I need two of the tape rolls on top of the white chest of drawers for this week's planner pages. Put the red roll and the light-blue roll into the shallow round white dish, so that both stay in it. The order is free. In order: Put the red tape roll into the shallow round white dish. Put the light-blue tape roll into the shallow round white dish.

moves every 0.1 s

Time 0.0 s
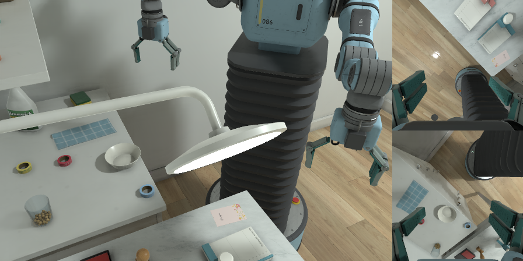C536 R466614499500600500595500468120e450545556 L577624385500600500405500533120e596586438

hold
R500502500 L500502500
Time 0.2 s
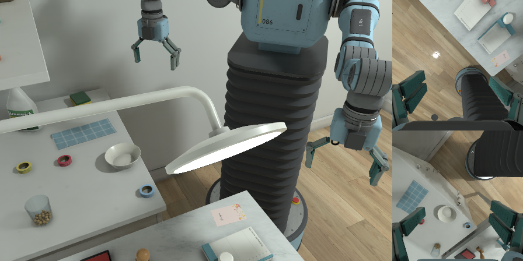C536 R466614499500600500595500468120e450545556 L577624385500600500405500533120e596586438

R500508500e500508500 L500508500e500508500
R500516500e500516500 L500516500e500517500
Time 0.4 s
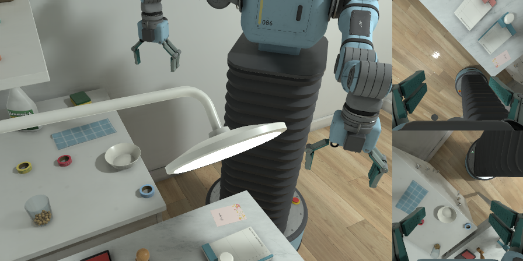C536 R466616499500600500595500468120e450547556 L577627385500600500405500533120e596587439

R500523500e500524500 L500523500e500524500
R500527500e499527500 L500527500e500526501
